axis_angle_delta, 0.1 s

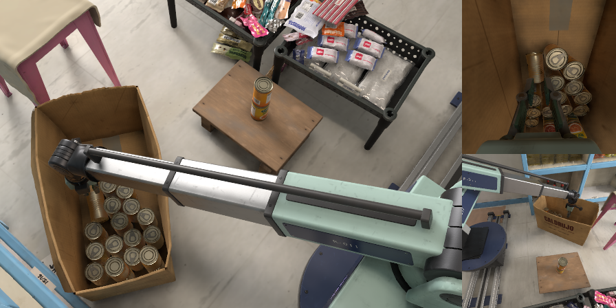R 814 245 160, 0 0 -100, -59 -81 0, 18. Base. Camera 236 375 1484, 24 -33 -92, -77 -63 3

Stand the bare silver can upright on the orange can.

position: 0.1 0.2 -0.8; gripper: 1.5
